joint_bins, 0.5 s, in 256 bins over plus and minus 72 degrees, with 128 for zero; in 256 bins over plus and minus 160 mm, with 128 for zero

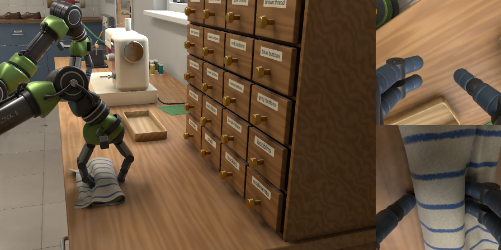R joints -23 -13 124 -15 -73 -158, 416 -110 18, 0 0 -100, -100 0 0, 50, tips 0 -34 146, 12 34 147, -12 33 147. L joints 30 2 131 -16 -95 -162, 404 441 136, 0 0 -100, 57 82 0, 33, tips 0 26 146, 12 -25 147, -12 -25 146. Torso joints 548. Base. Camera 340 -989 426, 28 91 -31, 96 -29 1

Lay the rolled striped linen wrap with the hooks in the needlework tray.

127 127 129 128 128 129 50 128 138 126 128 121 126 128 120 126 128 128 128 128 128 128 68 128 128 128 128 128 128 128 128 128 128 128 128 128
